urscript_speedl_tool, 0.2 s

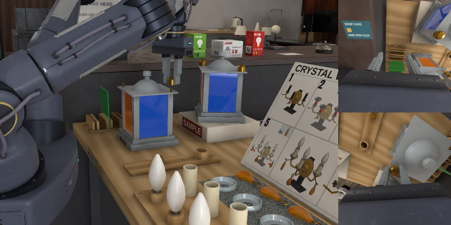R 11 184 1064, 0 100 0, -82 0 57, 24. L 12 100 1357, 0 100 0, 40 0 -92, 60. Base. Camera 382, 0 26 97, 100 -2 0

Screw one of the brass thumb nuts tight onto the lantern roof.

speedl(in_tool([0.000, 0.000, 0.000, 0.00, -0.01, -0.03]), a=5) # right
rq_move(214) # right
speedl(in_tool([0.000, 0.000, 0.000, 0.00, 0.00, 0.00]), a=5) # left
rq_move(116) # left
set_base([0.000, 0.000, 0.00])
